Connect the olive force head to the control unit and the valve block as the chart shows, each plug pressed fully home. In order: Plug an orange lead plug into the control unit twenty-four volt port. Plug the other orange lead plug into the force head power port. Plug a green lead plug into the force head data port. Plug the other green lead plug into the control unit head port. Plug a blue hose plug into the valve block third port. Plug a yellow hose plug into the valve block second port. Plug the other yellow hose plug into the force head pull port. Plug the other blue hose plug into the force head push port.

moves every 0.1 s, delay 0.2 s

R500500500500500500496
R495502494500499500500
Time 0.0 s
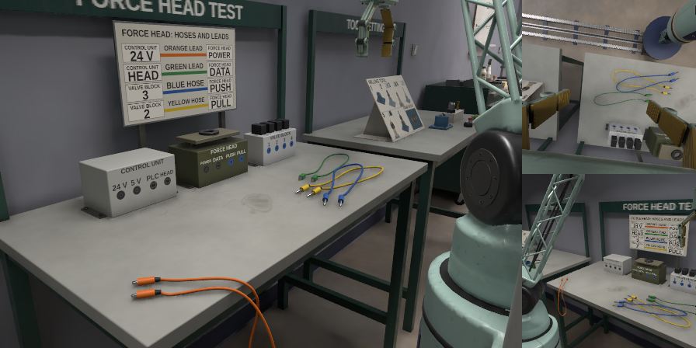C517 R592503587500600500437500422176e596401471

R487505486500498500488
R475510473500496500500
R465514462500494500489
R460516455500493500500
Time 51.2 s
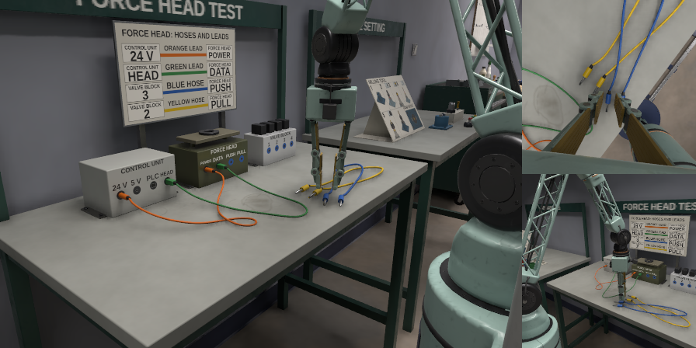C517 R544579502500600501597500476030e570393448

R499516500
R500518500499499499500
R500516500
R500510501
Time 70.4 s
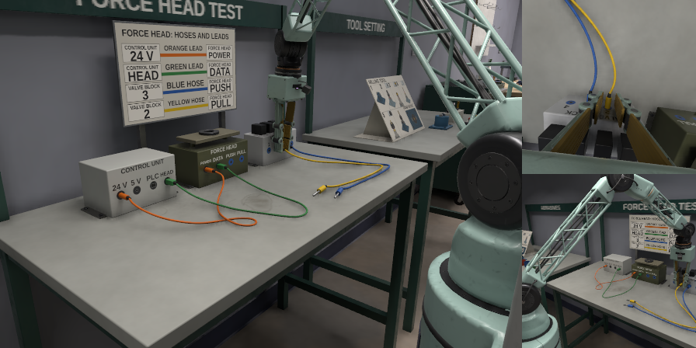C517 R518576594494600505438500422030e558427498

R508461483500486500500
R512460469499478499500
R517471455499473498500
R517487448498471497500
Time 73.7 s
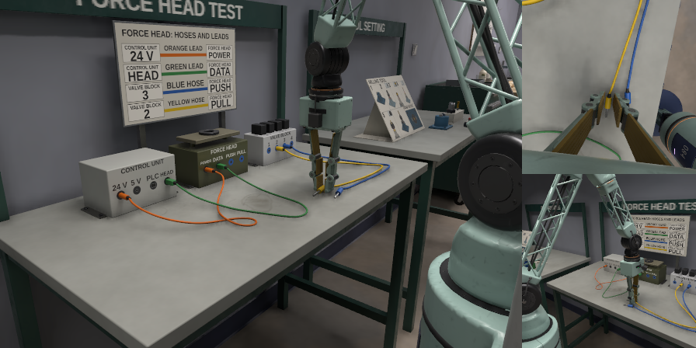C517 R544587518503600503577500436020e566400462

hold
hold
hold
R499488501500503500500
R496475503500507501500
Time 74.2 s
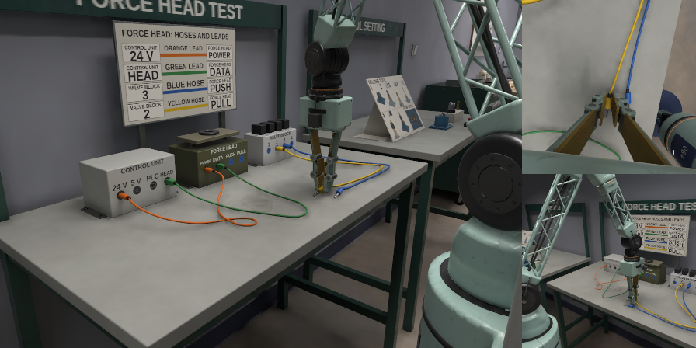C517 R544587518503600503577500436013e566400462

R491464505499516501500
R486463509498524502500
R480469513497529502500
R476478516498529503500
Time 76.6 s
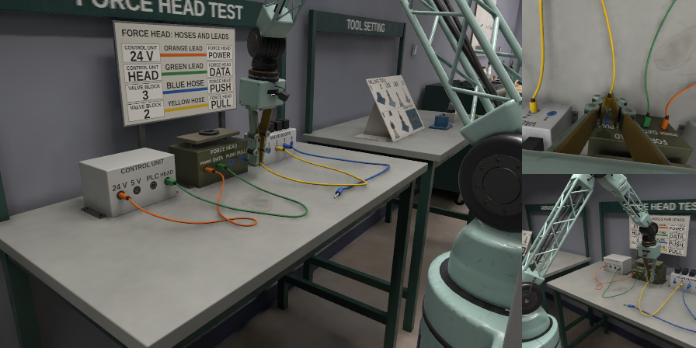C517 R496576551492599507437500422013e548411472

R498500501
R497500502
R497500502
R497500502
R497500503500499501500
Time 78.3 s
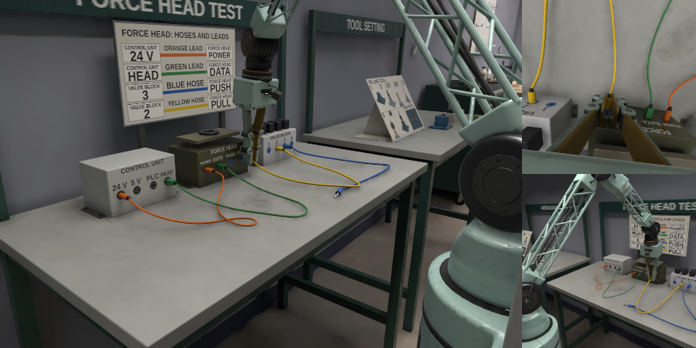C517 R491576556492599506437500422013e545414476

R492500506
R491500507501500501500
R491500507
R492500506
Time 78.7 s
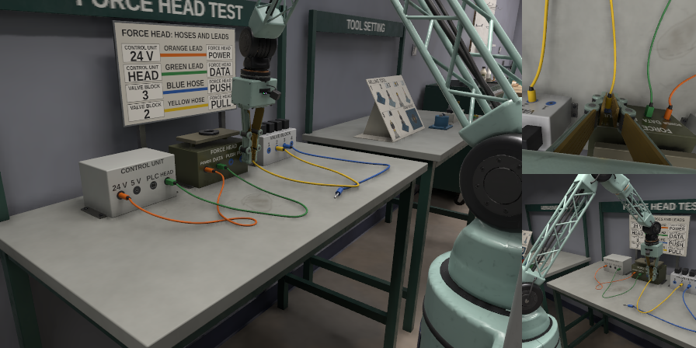C517 R490576557492600506437500422013e544415476

R493500505
R493500505
hold
R495500503
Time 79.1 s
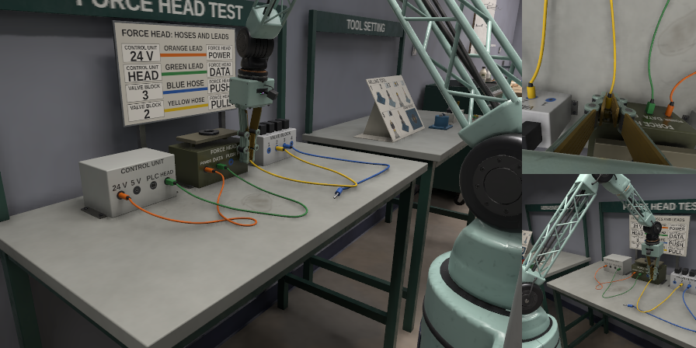C517 R489576557492600506437500422013e543416477

R497500502
R499500500
R500500499
R500499499
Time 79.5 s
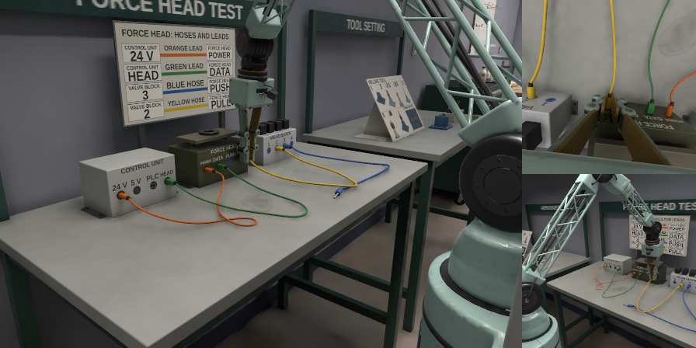C517 R489576557492600506437500422013e544415477

R500499499
hold
hold
R500500500
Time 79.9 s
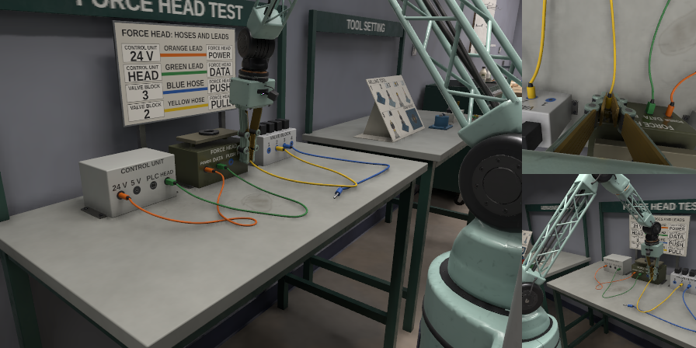C517 R489576557491599507437500422013e544415476

hold
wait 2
R500500500500500500517
hold
hold
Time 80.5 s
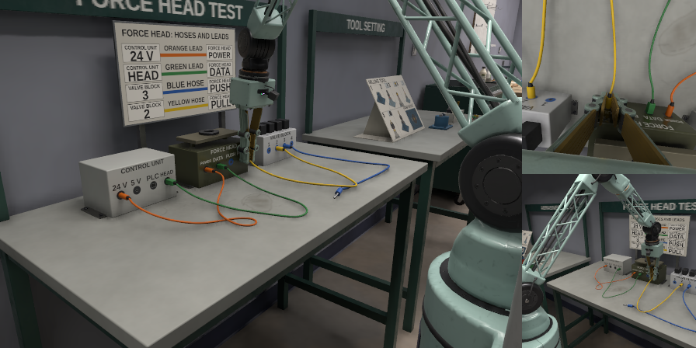C517 R489576557491599507437500422013e544415476

hold
R500498500
R501488498500498500500
R504475496500495500500
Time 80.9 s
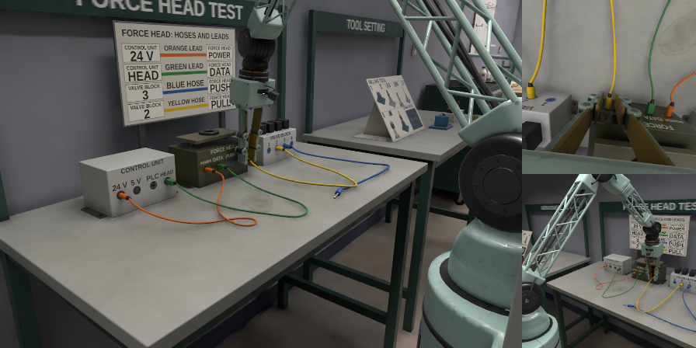C517 R489576557491599507437500422031e544415476

R513463490500487499500
R524460484499478499500
R533469479499473499500
R539483476499471498500
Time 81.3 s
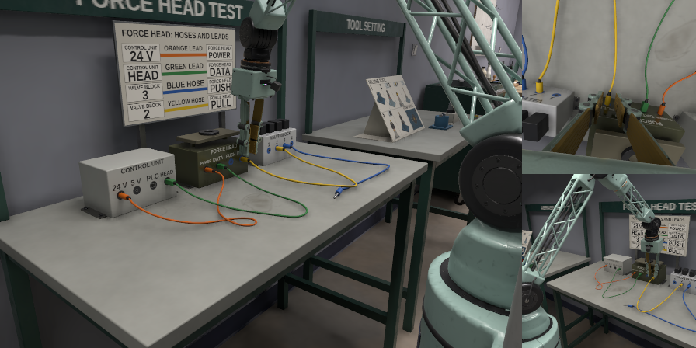C517 R492566555491599506448501415031e551408469

R540496473498470497500
R542500472498469496500
R542501473499469496500
R543501473499469496500
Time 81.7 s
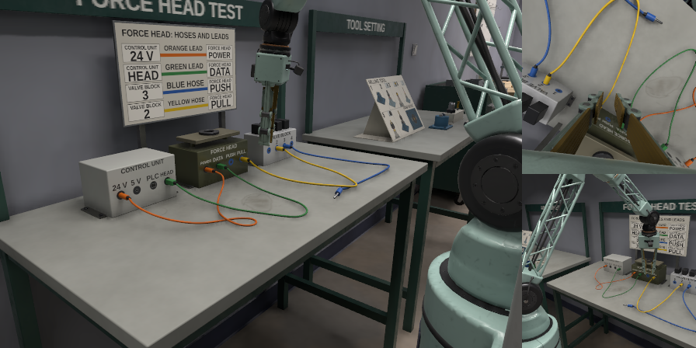C517 R508559544491600502487501401031e561400461

R543501473499470496500
R542502473499470496500
R543501472499469496500
R543501472500469496500
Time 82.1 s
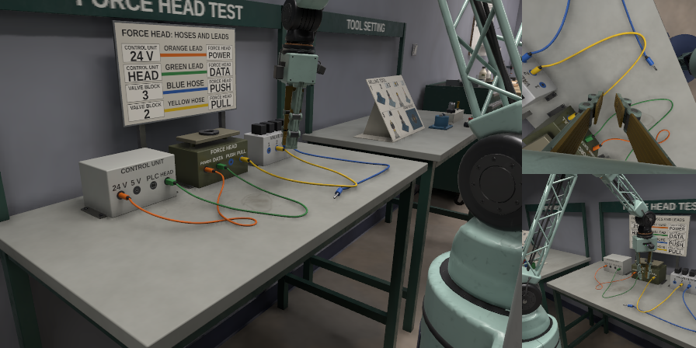C517 R525559534494600500531502405031e569395454

R542504473500470496500
R541508473500470496500
R539521476500471497500
R534535478500473497500
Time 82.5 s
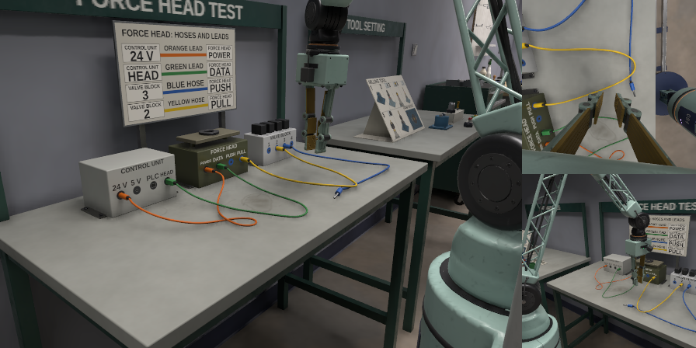C517 R540560523497600500564502423031e575392447

R523540486500481497500
R511534492500490498500
R505523497500496498500
R502515498500498498500
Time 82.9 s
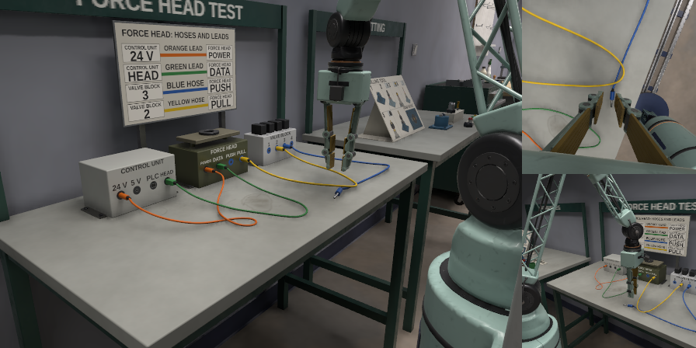C517 R554573515499600500588501453031e577393451

R501506499500499499500
hold
R500501500
hold
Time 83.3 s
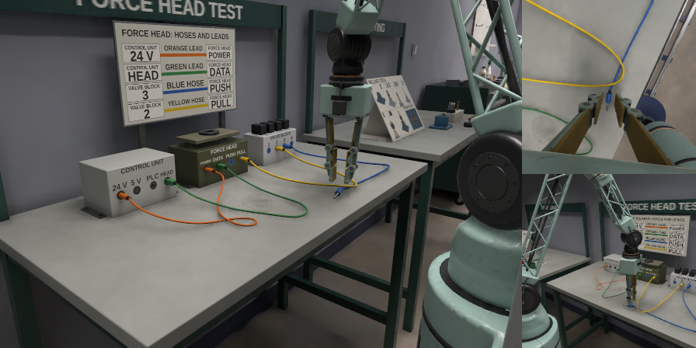C517 R555579514500600500590500456031e576394455

hold
hold
R501505500500500500492
R501510500
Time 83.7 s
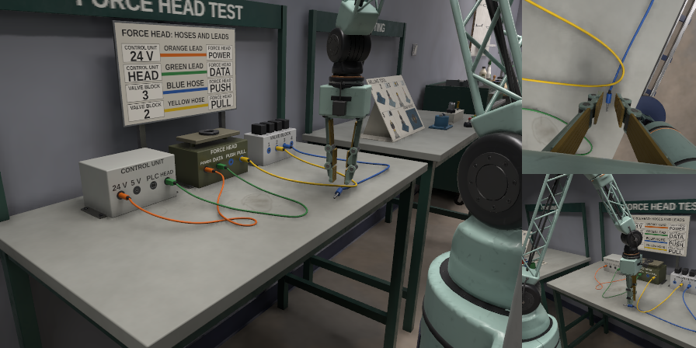C517 R555579514500600500590500456031e576394455

R501516501
R500519501
R500516500
R500509499
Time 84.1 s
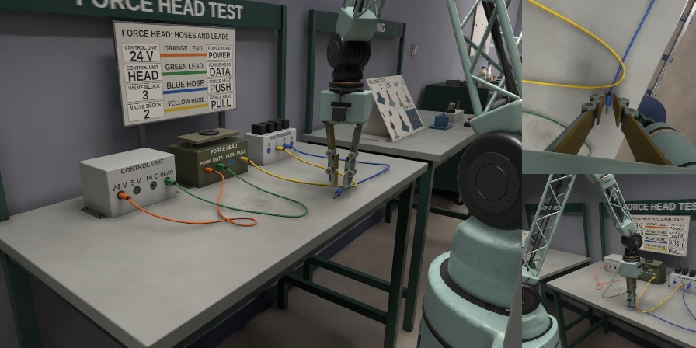C517 R555584514500600500590500456023e574397460

R500502499
R500501500
hold
R500500500501500500478
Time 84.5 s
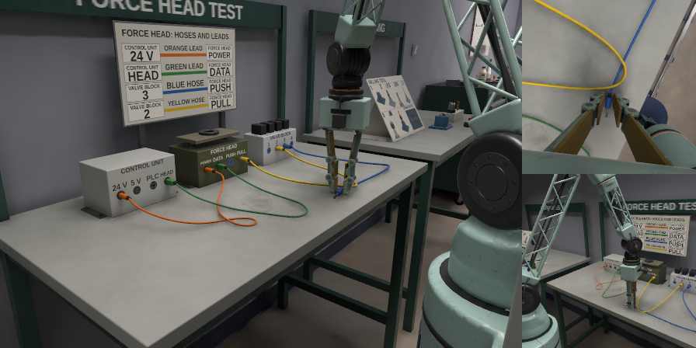C517 R555587514500600500590500456023e573398462

hold
hold
hold
hold
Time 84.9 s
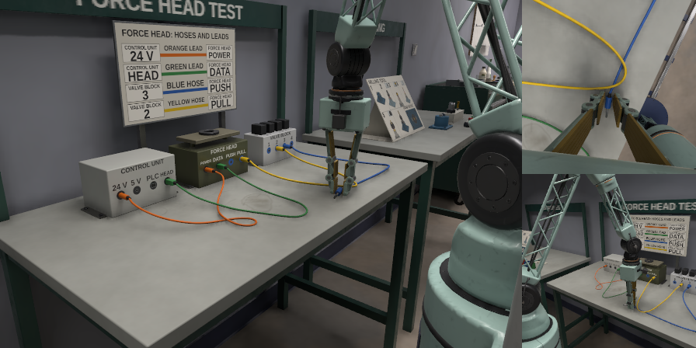C517 R555587514500600501590500456014e573398462

hold
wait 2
R498487500499502500500
R494475499499506500500
R484468497499515501500
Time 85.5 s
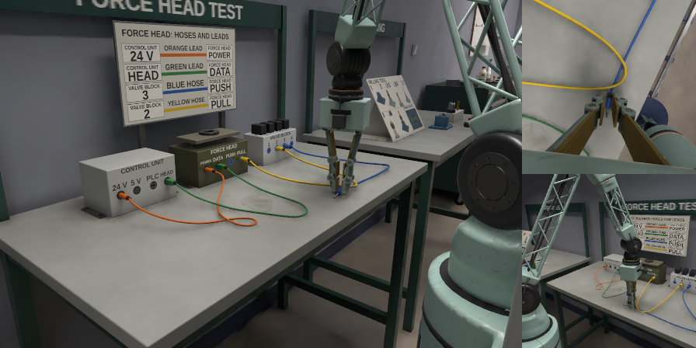C517 R555587514500600501590500456013e573398462

R473474496499524501500
R465480495498529501500
R462487495498530502500
R460493498498530503500
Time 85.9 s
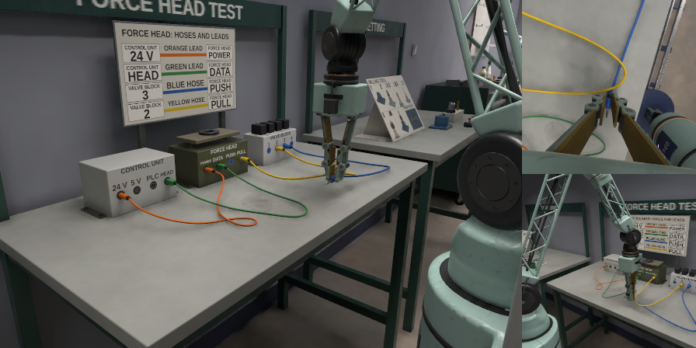C517 R549576513500600500579500438013e574394452

R461496501498530503500
R461499507499530503500
R463500512499531503500
R464502517500531504500
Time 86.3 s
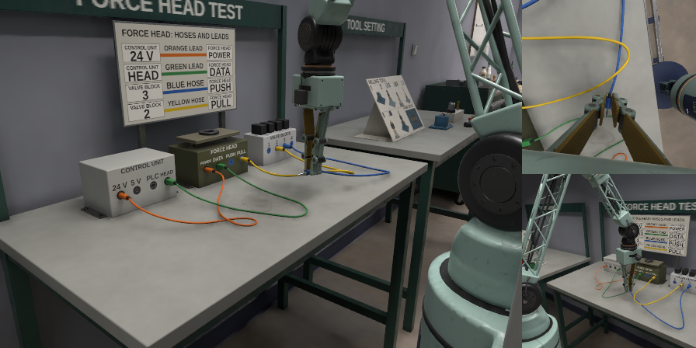C517 R531572513498600499541500409013e566394450

R465503521500530504500
R466503523500530504500
R466503525501530503500
R466503525501530503500
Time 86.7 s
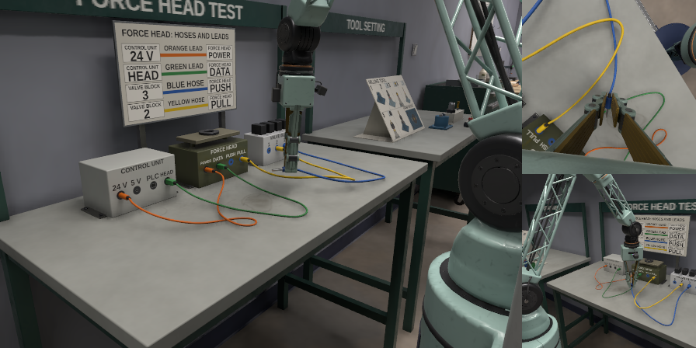C517 R518572519496600500503500400013e561397454

R466504525502530503500
R465506527502530503500
R464507527502527503500
R467507526502518502500
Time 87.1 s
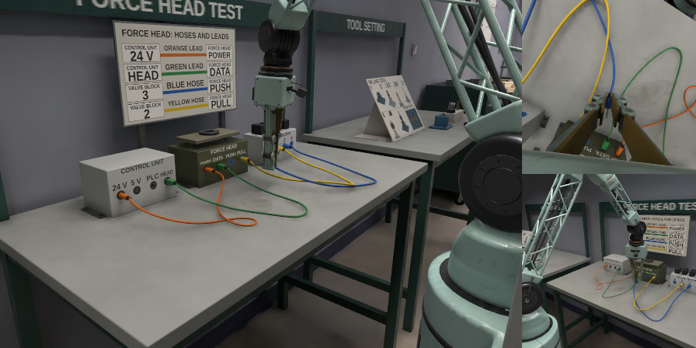C517 R503574530494600502456499410013e551404462

R473505521502508502500
R481503514
R489502509
R495501504501500501500
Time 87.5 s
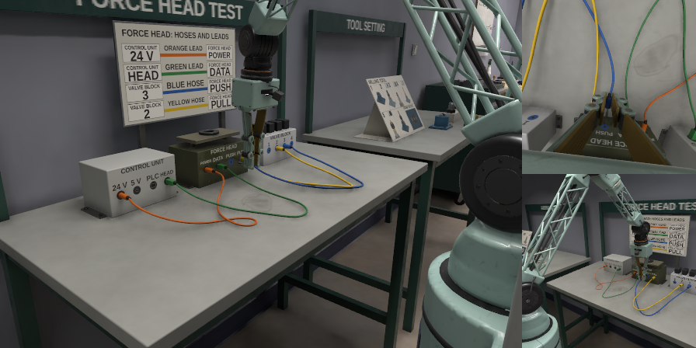C517 R490576540494600505437500422013e544409467

R499501502
hold
hold
hold
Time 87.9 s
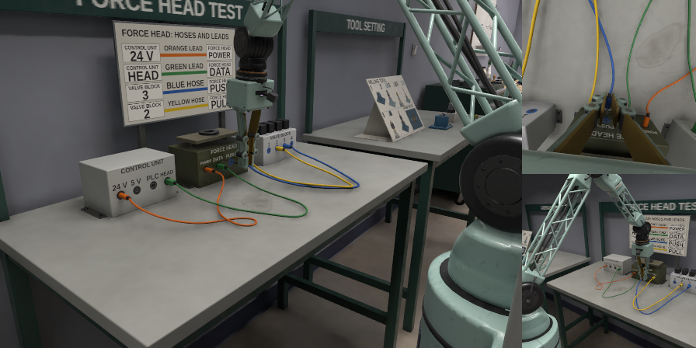C517 R488576542493600506437500422013e544410468

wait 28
R499500500
R497500501
R496501501
R497501502
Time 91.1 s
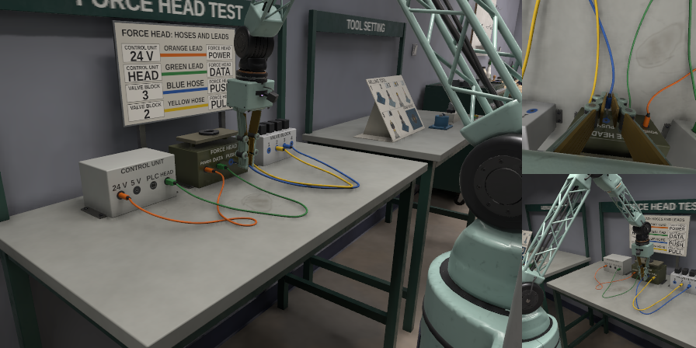C517 R488576542493600506437500422013e543410468

R497500503
R496499503
R495499503
R496500504
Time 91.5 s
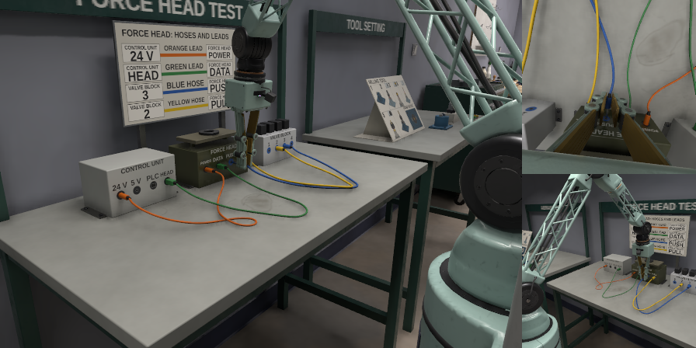C517 R487577543493600506437500422013e543411469

R496500504
R495500504500500500500
R495500503
R495500503
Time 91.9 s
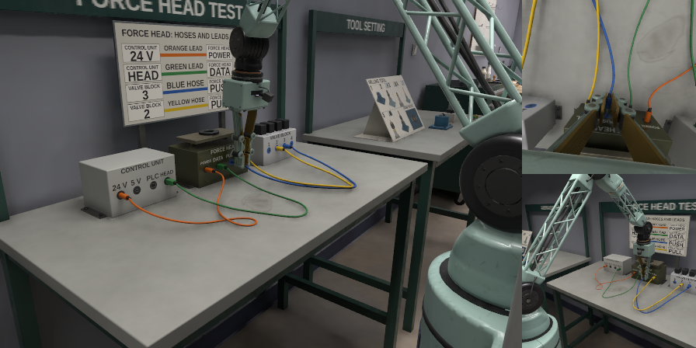C517 R485577544493600505437500422013e542412469

R495500504
R494500504
R494500504
R495500503
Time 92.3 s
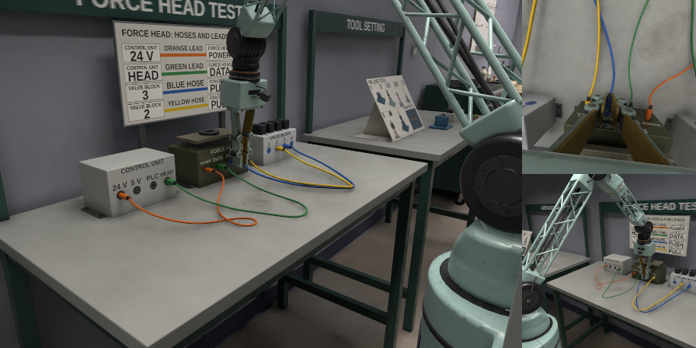C517 R484576546494600505437500422013e541413470

R494500504
R492500505
R491500506
R490500507
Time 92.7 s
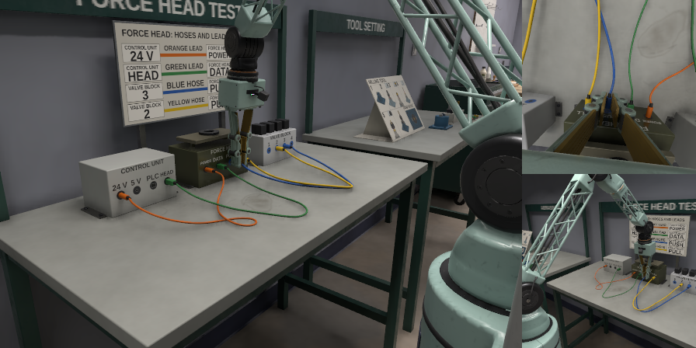C517 R483576546494600505437500422013e539414471

R492500506
R493500505
R494500504
hold
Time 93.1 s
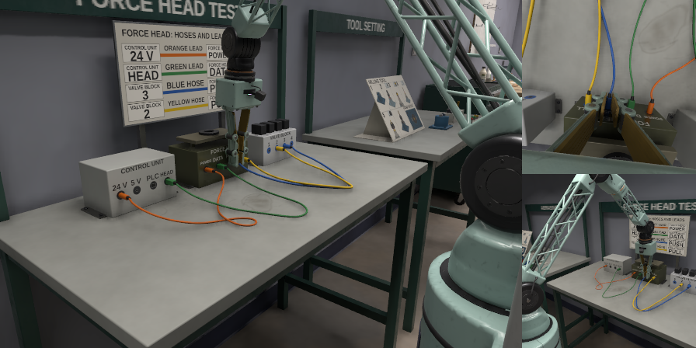C517 R481576548494600505437500422013e538415472

R495500504
R497500502
R498500501
R500500499
hold
R501500498
hold
